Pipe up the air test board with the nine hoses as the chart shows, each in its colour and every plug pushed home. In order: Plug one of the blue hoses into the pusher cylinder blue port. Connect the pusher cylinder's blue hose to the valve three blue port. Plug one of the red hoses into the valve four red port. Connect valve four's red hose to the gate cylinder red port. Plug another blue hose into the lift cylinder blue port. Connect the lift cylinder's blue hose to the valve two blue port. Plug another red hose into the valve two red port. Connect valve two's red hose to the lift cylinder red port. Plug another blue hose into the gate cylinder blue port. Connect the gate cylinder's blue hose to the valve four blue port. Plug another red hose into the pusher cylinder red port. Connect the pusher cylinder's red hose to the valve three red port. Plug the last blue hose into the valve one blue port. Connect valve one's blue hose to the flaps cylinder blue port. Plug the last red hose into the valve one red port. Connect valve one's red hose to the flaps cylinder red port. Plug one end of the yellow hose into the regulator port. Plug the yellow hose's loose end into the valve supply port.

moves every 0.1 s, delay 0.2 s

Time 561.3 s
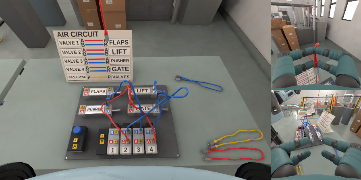C558 R616573311406526524525500597026t519479609i519521609m481521609r481479609e624571235 L468468341541521589591500458000t519505610i519492610m481489607r481510607e410524294 E500557

L473499498501500499500
L451499498502500499500
L434500496504500498500
L426501495504500498500
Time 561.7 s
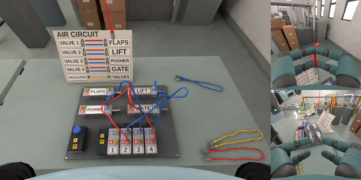C558 R616573311406526524525500597026t519479609i519521609m481521609r481479609e623571235 L465468341542520589591500458000t519505610i519492610m481489607r481510607e412527297 E500557

L425503494505499498500
L426504493505499498500
L427506492506498498500
L427507491506497498500
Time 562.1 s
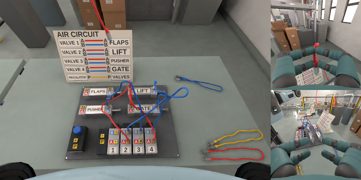C558 R616573311406526524525500597026t519479609i519521609m481521609r481479609e624571235 L442468341542515589590499457000t519505610i519492610m481489607r481510607e402534293 E500557

L426509490506497498500
L426511489506496497500i500515487
L426514488506496497500
L428516488506495497500
